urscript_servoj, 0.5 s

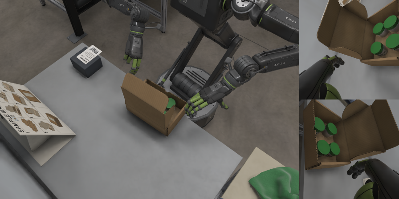R joints 74 31 -79 119 41 -76 28, 465 -26 932, 31 -20 -93, 61 79 3, 74, tips 15 4 125, 23 93 126, 6 93 125, -10 40 65, -22 39 59. L joints 54 93 -55 122 75 -44 -8, 438 382 970, 28 24 -93, -78 62 -7, 96, tips 15 32 110, 21 -125 111, 4 -127 110, -13 -126 109, -30 -122 88. Torso joints 393. Base. Camera 904 573 1801, -35 -39 -85, -72 70 -2
servoj([1.2840, 0.5489, -1.3783, 2.0854, 0.7237, -1.3192, 0.4918]) # right
rq_move(59) # right
set_thumb([0.015, 0.004, 0.125]) # right
set_index([0.023, 0.093, 0.126]) # right
set_middle([0.006, 0.093, 0.125]) # right
set_ring([-0.010, 0.040, 0.065]) # right
set_little([-0.022, 0.039, 0.059]) # right
servoj([0.9390, 1.6290, -0.9610, 2.1362, 1.3154, -0.7748, -0.1430]) # left
rq_move(0) # left
set_thumb([0.015, 0.032, 0.110]) # left
set_index([0.021, -0.125, 0.111]) # left
set_middle([0.004, -0.127, 0.110]) # left
set_ring([-0.013, -0.126, 0.109]) # left
set_little([-0.030, -0.122, 0.088]) # left
set_torso([0.393])
set_base([0.000, 0.000, 0.0000])

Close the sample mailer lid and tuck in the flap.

servoj([1.1813, 0.5710, -1.2739, 2.0794, 0.7461, -1.3130, 0.7496]) # right
rq_move(74) # right
set_thumb([0.015, 0.005, 0.125]) # right
set_index([0.024, 0.089, 0.125]) # right
set_middle([0.006, 0.088, 0.125]) # right
set_ring([-0.010, 0.040, 0.067]) # right
set_little([-0.021, 0.039, 0.059]) # right
servoj([0.9889, 1.5700, -0.8945, 1.9570, 1.6436, -0.8113, -0.1173]) # left
rq_move(1) # left
set_thumb([0.015, 0.019, 0.119]) # left
set_index([0.021, -0.114, 0.120]) # left
set_middle([0.004, -0.114, 0.121]) # left
set_ring([-0.013, -0.114, 0.118]) # left
set_little([-0.028, -0.110, 0.099]) # left
set_base([0.000, 0.000, -0.0002])
